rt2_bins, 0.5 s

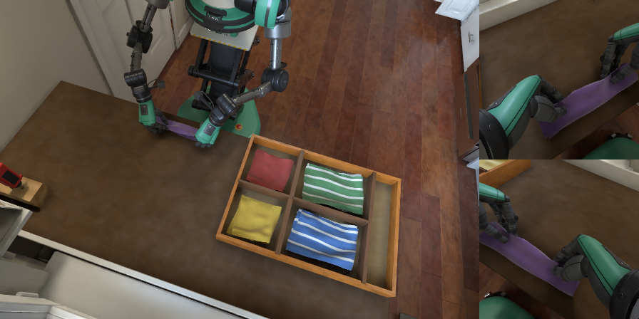R 519 -75 764, -28 37 -89, 96 15 -24, 7, tips 16 34 125, 21 56 127, 3 56 126, -14 59 123, -30 59 111. L 518 69 764, -28 -38 -88, -96 15 24, 7, tips 15 -34 125, 21 -57 128, 4 -56 126, -13 -57 123, -30 -59 111. Base. Camera 1098 355 1764, -47 -8 -88, -30 95 7

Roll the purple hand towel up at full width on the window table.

0 128 126 131 128 112 128 123 128 120 127 128 136 127 129 137 127 129 136 127 130 137 127 129 127 132 127 111 128 122 128 135 127 128 120 127 128 119 127 129 119 127 129 118 127 128 128 128
